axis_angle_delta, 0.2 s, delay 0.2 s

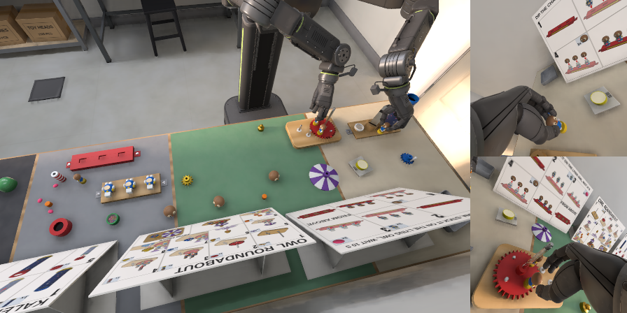R 527 12 88, 0 1 -100, 89 -45 0, 28, tips 12 19 104, 20 60 106, 6 60 106, -8 34 55, -18 33 50. L 652 192 127, 3 -1 -100, -89 -46 -2, 14, tips 12 -24 104, 20 -49 106, 4 -51 105, -8 -36 47, -18 -35 43. Base. Camera 985 -435 726, -48 14 -87, 23 97 3

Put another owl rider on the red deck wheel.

right position: -0.7 -5.0 2.3; rotation: -0.04 0.01 1.00 11.5; gripper: 3.1; thumb: 0.0 -0.2 0.0; index: 0.0 0.2 0.0; middle: 0.0 0.2 0.0; ring: 0.0 0.0 -0.1; little: 0.0 0.0 0.0
left position: -0.1 0.0 0.0; gripper: 0.0; thumb: 0.2 -1.2 -0.4; index: -0.1 0.6 -0.2; middle: 0.0 0.6 -0.3; ring: 0.0 0.0 0.0; little: 0.0 0.0 0.0
base: 0.0 0.0 0.0
